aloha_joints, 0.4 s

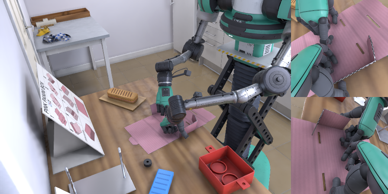R joints 12 13 -24 100 34 -71 -29, 438 -42 8, 1 0 -100, 58 82 0, 26, tips 16 18 107, 16 74 108, 6 44 74, -10 40 66, -21 39 59. L joints 48 13 -46 56 68 -87 -62, 472 72 2, -23 20 -95, 6 98 19, 26, tips 16 -18 106, 17 -74 106, 6 -44 74, -10 -40 66, -21 -39 60. Torso joints 357. Base. Camera 959 660 690, -42 -72 -55, -83 54 -8
[0.833, 0.226, -0.798, 0.976, 1.179, -1.523, -1.088, 0.27, 0.016, -0.018, 0.106, 0.017, -0.074, 0.106, 0.006, -0.044, 0.074, -0.010, -0.040, 0.066, -0.021, -0.039, 0.060, 0.208, 0.224, -0.424, 1.742, 0.589, -1.232, -0.513, 0.27, 0.016, 0.018, 0.107, 0.016, 0.074, 0.108, 0.006, 0.044, 0.074, -0.010, 0.040, 0.066, -0.021, 0.039, 0.059, 0.357, 0.000, 0.000, 0.000]

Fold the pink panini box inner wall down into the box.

[0.842, 0.203, -0.820, 0.928, 1.157, -1.510, -1.089, 0.37, 0.016, -0.018, 0.106, 0.013, -0.094, 0.111, 0.006, -0.044, 0.074, -0.010, -0.040, 0.066, -0.021, -0.039, 0.060, 0.215, 0.275, -0.417, 1.854, 0.654, -1.287, -0.570, 0.19, 0.017, 0.023, 0.106, 0.016, 0.069, 0.108, 0.006, 0.043, 0.074, -0.010, 0.040, 0.065, -0.021, 0.039, 0.059, 0.356, 0.000, 0.000, 0.000]
